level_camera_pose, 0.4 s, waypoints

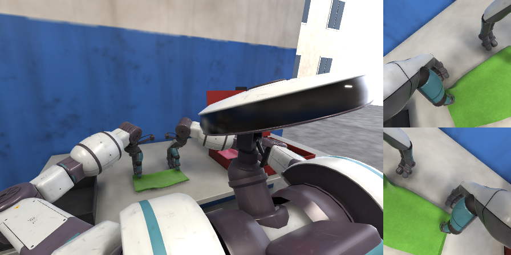R -86 505 940, 8 96 -25, -46 26 85, 57, tips 21 19 153, 30 97 154, 6 96 154. L -266 504 858, 13 96 -23, 33 -26 -91, 56, tips 21 -19 153, 30 -96 154, 6 -96 154. Base. Camera 1361, 1 28 96, 100 -2 0
R478626485508596475454526585057t500500500i500500500m500500500 L433626464513596477533474409056t500500500i500500500m500500500 B500500500

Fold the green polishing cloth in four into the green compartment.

R480614486509598480426520565056t500500501m500501500 L433614458506598481500481402057m500499500
